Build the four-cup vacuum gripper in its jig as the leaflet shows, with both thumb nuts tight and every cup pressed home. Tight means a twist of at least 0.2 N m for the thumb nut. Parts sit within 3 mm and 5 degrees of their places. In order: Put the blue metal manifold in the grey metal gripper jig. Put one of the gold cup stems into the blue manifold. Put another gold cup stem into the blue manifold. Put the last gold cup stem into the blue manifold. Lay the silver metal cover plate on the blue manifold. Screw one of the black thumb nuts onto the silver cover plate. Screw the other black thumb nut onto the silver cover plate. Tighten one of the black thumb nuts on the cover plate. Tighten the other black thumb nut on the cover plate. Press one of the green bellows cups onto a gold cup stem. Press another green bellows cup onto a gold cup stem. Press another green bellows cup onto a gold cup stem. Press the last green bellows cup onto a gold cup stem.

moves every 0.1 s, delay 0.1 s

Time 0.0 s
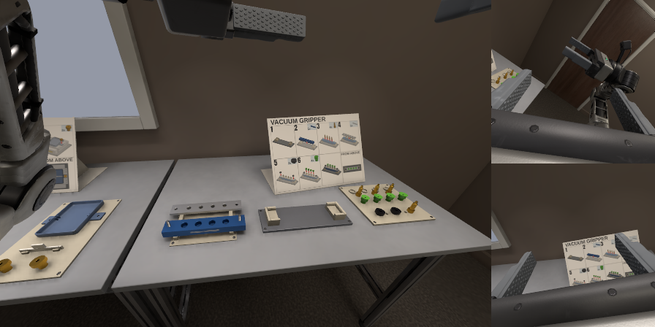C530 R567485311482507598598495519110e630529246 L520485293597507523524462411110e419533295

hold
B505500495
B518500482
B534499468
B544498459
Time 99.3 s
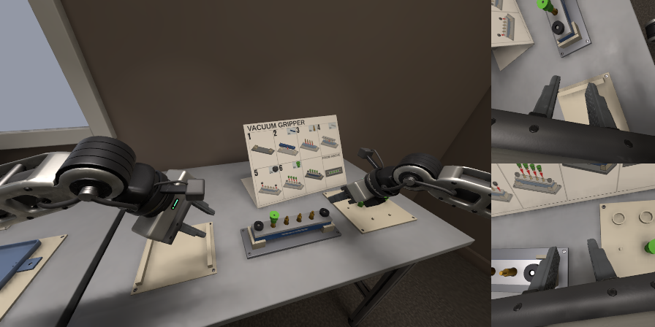C530 R576589351477580555592500539040e626544260 L480572313541585533469547418036e390541275

R549512518500513499500
R549512518500512500500
R543510515501511500500
R533508512501508500500
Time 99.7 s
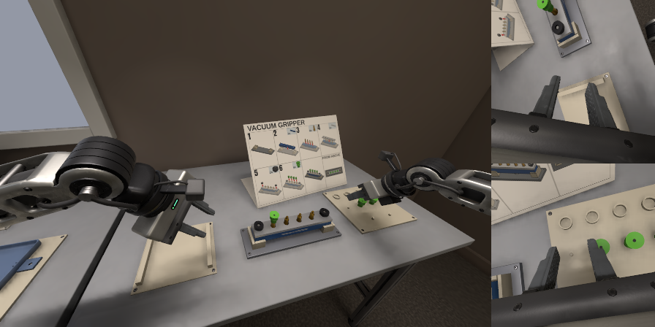C530 R597594359487580558598500521040e627543259 L480572313541585533469547418036e390541275

R519505507500505500500
R508502503
hold
hold
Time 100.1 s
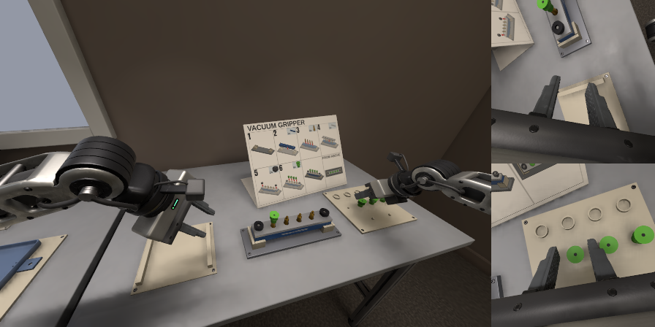C530 R604596361491580559599500515040e627544259 L480572313541585533469547418036e390541275

hold
R500508500
R500515500
R499518500
R500515500
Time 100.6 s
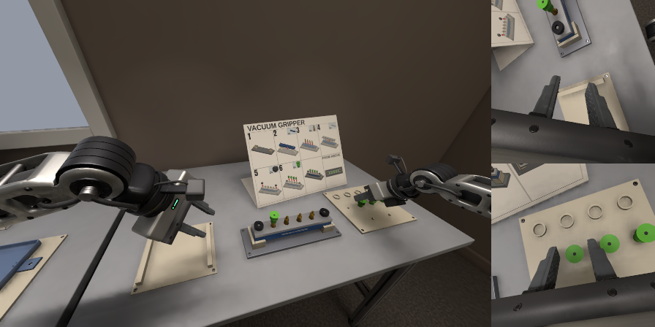C530 R604599361491580559599500515040e626545259 L480572313541585533469547418036e390541275

R500509500
R500503500
hold
R500500499500501500460
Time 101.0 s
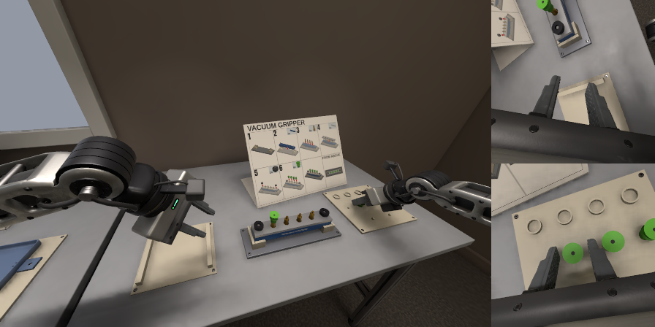C530 R604603361491580559599500515040e626546260 L480572313541585533469547418036e390541275

hold
R500500500500500500500
hold
hold
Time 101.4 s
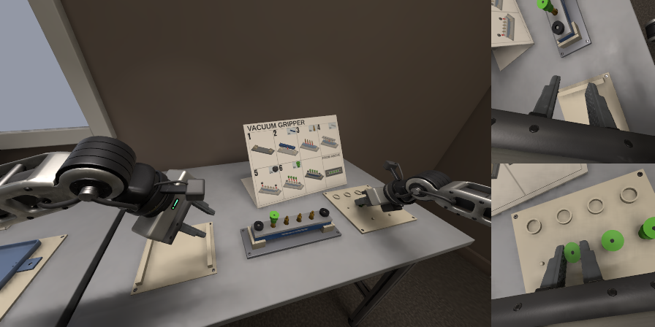C530 R604603361492580559599500515019e626546260 L480572313541585533469547418036e390541275

hold
R497494499500499500500
R493487498500497500500
R480483493500492500500
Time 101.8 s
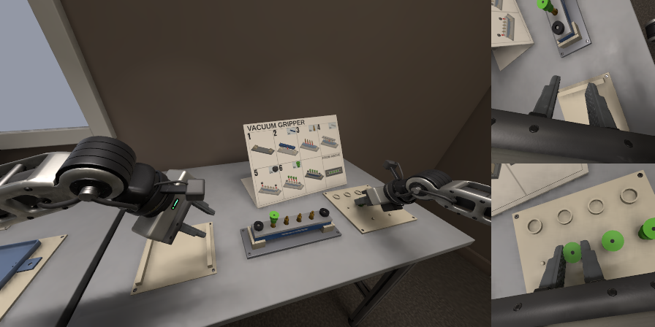C530 R604602361491580559599499515022e626546259 L480572313541585533469547418036e390541275

R468483488500487500500
R462485486500483500500
R458486485500481501500
R456485484500481501500
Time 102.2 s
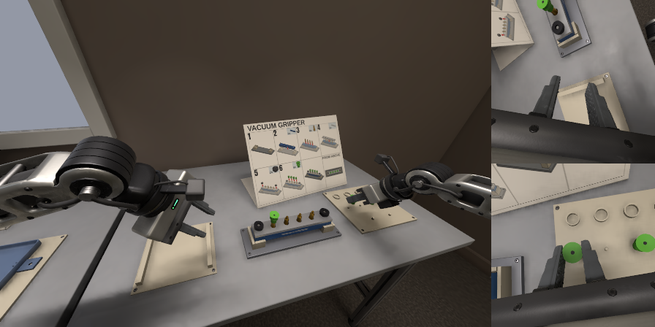C530 R590595356479580556594499535024e627544258 L480572313541585533469547418036e390541275

R456485483500481500500e499497505
R456485483500480500500
R457486483500480500500
R457486483499481501500
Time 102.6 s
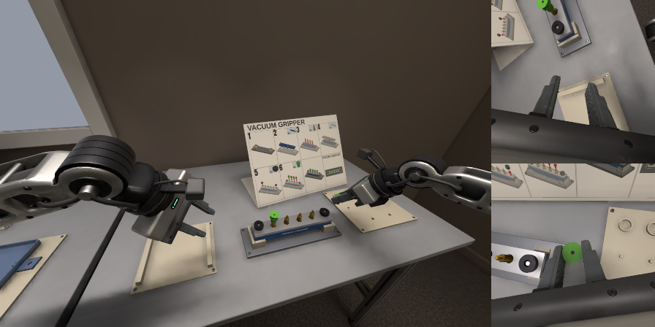C530 R571588349464580548580499560024e627543259 L480572313541585533469547418036e390541275

R457486483499481501500
R457485483500481500500
R457486483500481500500
R457487483500481500500
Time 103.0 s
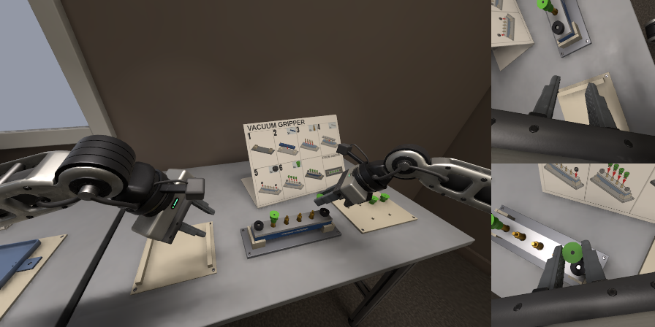C530 R552582342452580536560499580024e624545265 L480572313541585533469547418036e390541275

R458489483500481500500
R459494483500481500500
R462501484500483501500e486506521
R473511488500488501500
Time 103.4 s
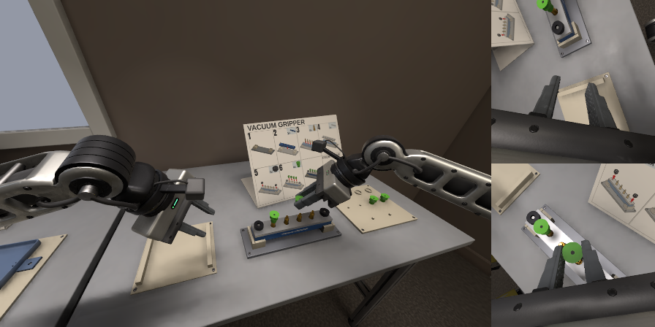C530 R535578334444580521535499594024e619549275 L480572313541585533469547418036e390541275

R485516493500493500500
R494512496
R498504499500499500500
hold
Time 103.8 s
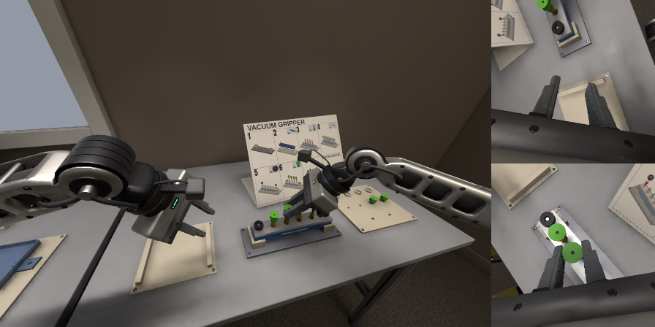C530 R528583332442580516526499597024e616551279 L480572313541585533469547418036e390541275

hold
R501503501
R501507501
R501510501
R500511501
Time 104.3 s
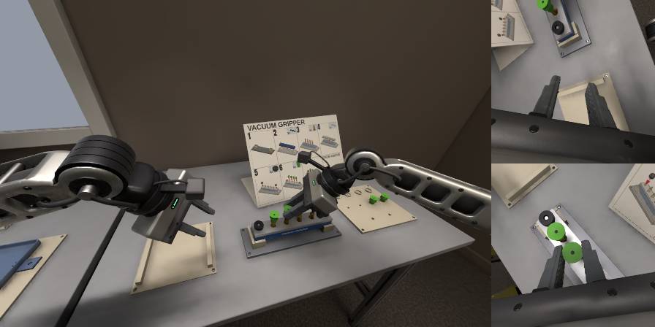C530 R529585332442580516526499597024e616552278 L480572313541585533469547418036e390541275

R500514500
R500513500
R501514500
R501512500
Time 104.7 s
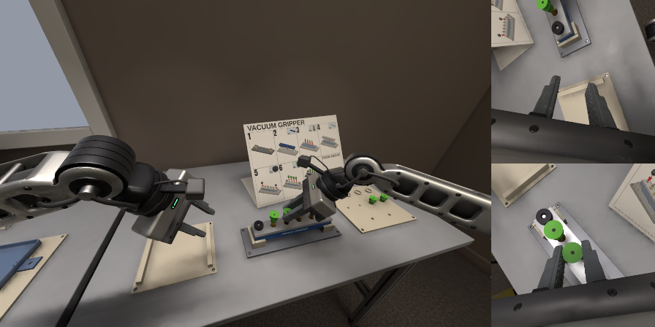C530 R529587332441579517526499597024e616553278 L480572313541585534469548418036e390541276

R501509500
R501505500
R500501500
R500497500
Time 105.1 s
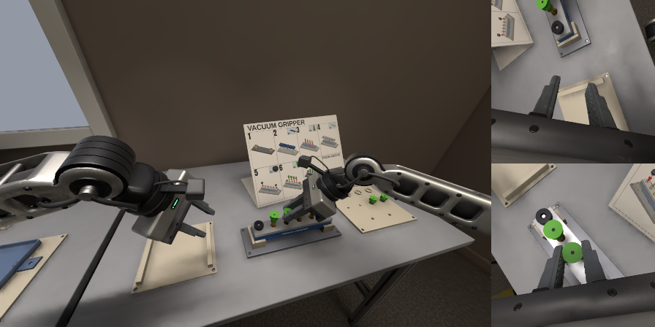C530 R529587332441579517526499597024e616553278 L480572313541585533469547418036e390541275

hold
hold
R500497499500500500512
hold
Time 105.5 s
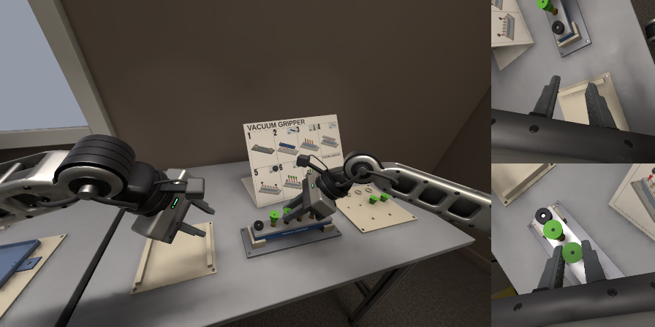C530 R529586332442580516526499597024e616552278 L480572313541585533469547418036e390541275

hold
hold
R501499501
R501489501
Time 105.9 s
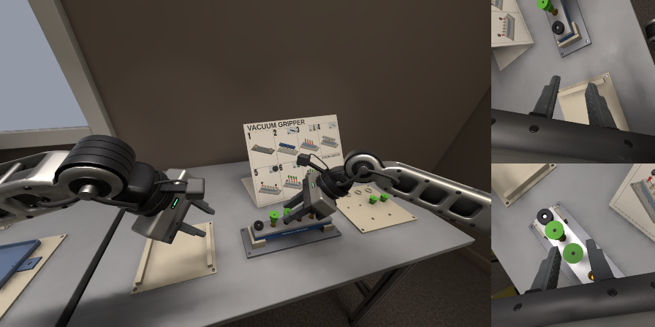C530 R529586332442580516526499597036e616552278 L480572313541585533469547418036e390541275

R503478501500501500500
R511475504500505501500
R522480509500508500504
R535493514500513500500
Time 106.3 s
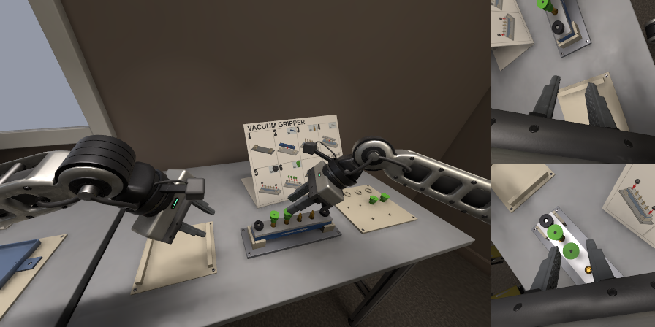C530 R532577333443580519530500595036e617550278 L480572313541585533469547418036e390541275

R544506518500516500500
R549512519500518501500
R551513520500519501500
R551513520500519500500
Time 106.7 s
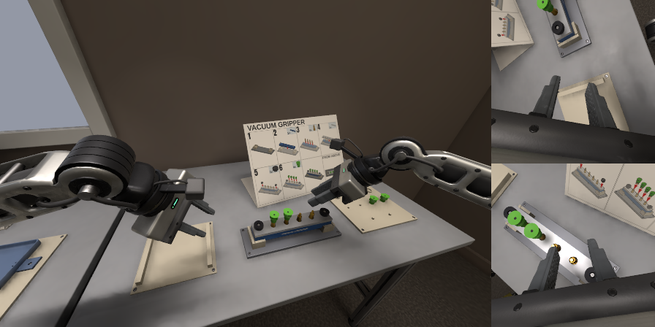C530 R551579341448579532552500585040e623546268 L480572313541585533469547418036e390541275

R551513520501519500500
R551513519501518500500
R551513519500518500500
R551512519500519500500
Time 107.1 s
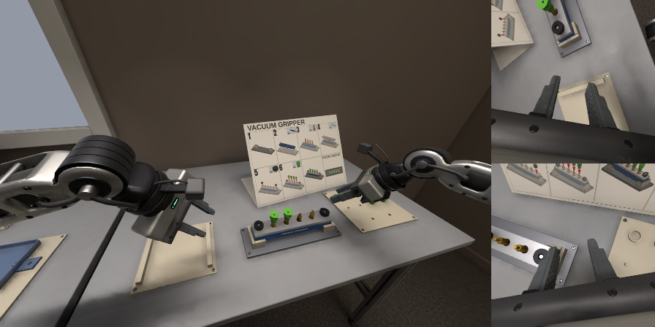C530 R573585349459579545573500568040e627542260 L480572313541585533469547418036e390541275

R551512519500519500500
R552512519500519500500
R551513519500519500500
R551513518500518499500
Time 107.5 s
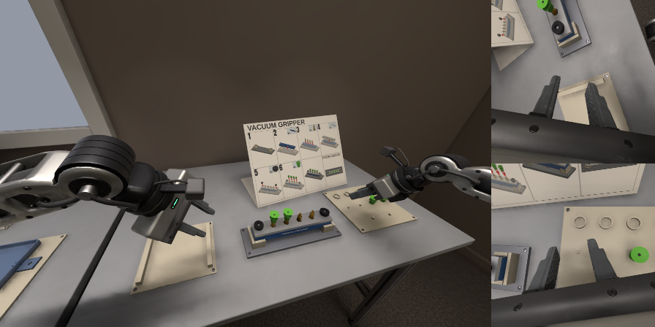C530 R595590357472579555589501545040e627542257 L480572313541585533469547418036e390541275

R549512517501517499500
R539509514501515500500
R528506510500511500500
R514503505
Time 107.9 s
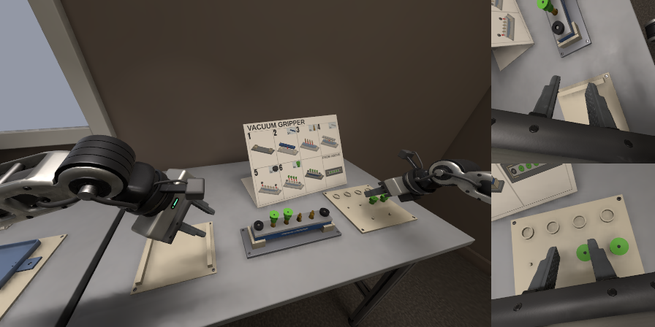C530 R614595364486579560597500523040e627543259 L480572313541585533469547418036e390541275

hold
hold
R500500500
R500501500
R500508499
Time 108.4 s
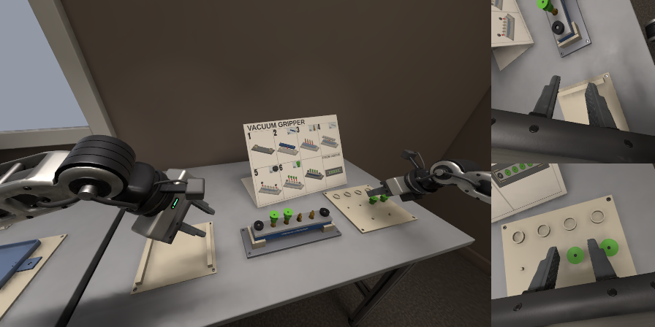C530 R616595364487579560598500521040e626544260 L480572313541585533469547418036e390541275

R500515499
R500517500500501500500
R500516500
R499509500
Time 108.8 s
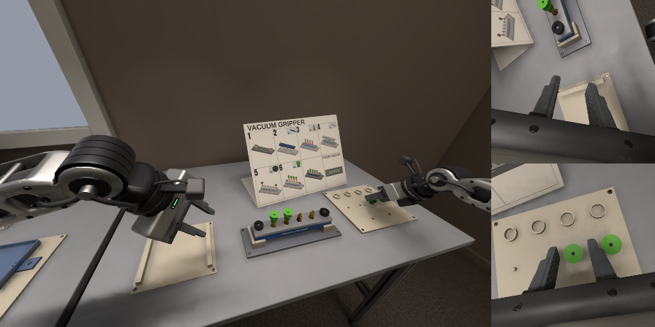C530 R616601364488579560598500520040e626545260 L480572313541585533469547418036e390541275

R499504499
hold
R500500500500500500460
hold
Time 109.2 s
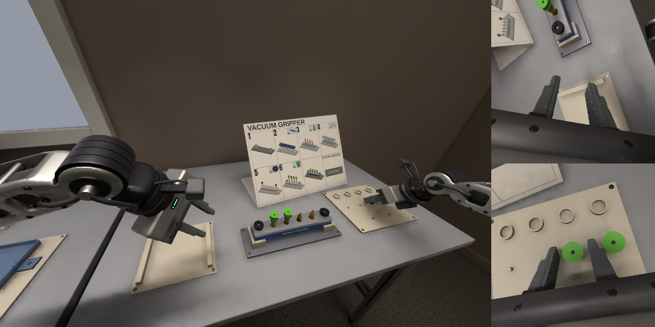C530 R616603364488579560598500520035e626546260 L480572313541585533469547418036e390541275

hold
hold
hold
hold
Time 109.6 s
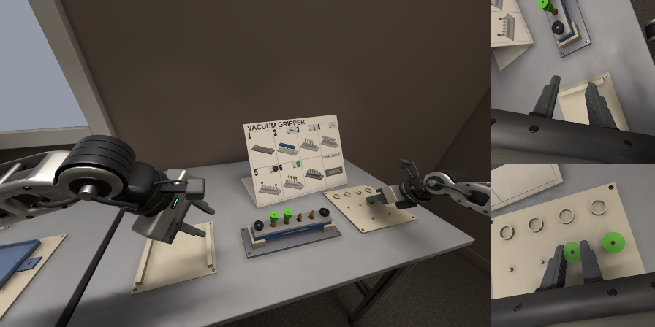C530 R616603364488579560598500520021e626546260 L480572313541585533469547418036e390541275

hold
hold
hold
R498494499500499500500
R494488498500497500500
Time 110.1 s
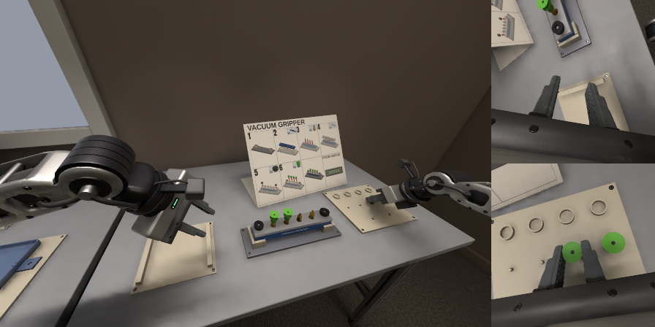C530 R616602364488579560598500520024e626546260 L480572313541585533469547418036e390541275

R481485494500492500500
R470486488500488500500
R462487485500484500500
R457488484500482500500
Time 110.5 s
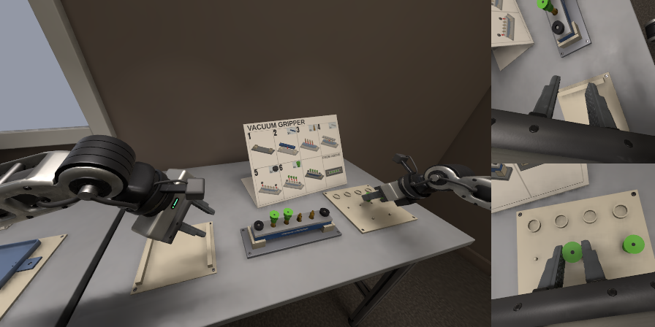C530 R607596361480579558595500533024e627544258 L480572313541585533469547418036e390541275

R455488484500481500500
R455487483500481501500
R455487483500481501500
R455487483500481500500e499498505
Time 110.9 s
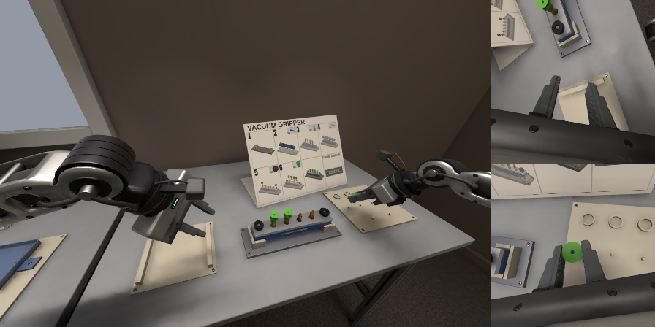C530 R588591354465579551582500557024e627542257 L480572313541585533469547418036e390541275

R455488483500481500500
R456488483500482500500
R456488482499482500500
R456487482499481501500
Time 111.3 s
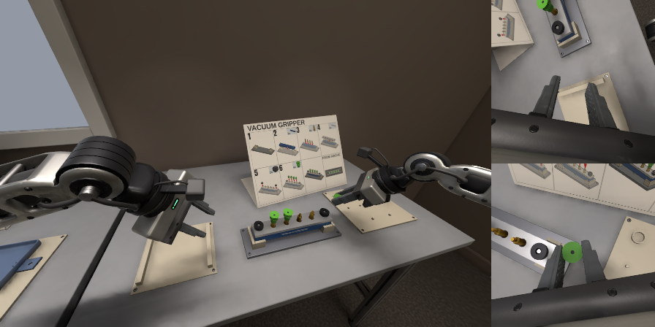C530 R568586346453579539563499577024e627543259 L480572313541585533469547418036e390541275

R456488482500481501500
R456489483500481500500
R457491483500482500500
R461496483500483500500
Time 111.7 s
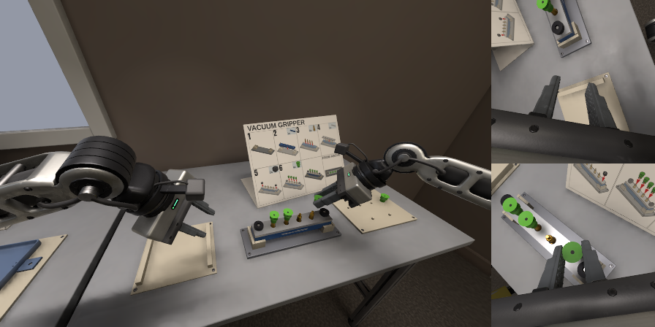C530 R549581339444579524539500592024e624546267 L480572313541585533469547418036e390541275

R471504487500487500500
R482511492500492501500
R492509497
R498504499500499500500
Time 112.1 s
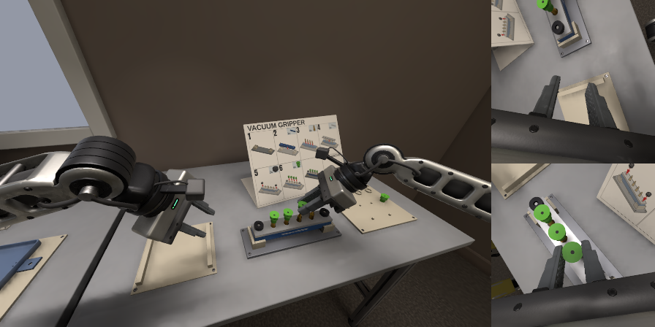C530 R538583334440579515524500597024e620550273 L480572313541585533469547418036e390541275

R500500500
hold
hold
R501503500
R501507501
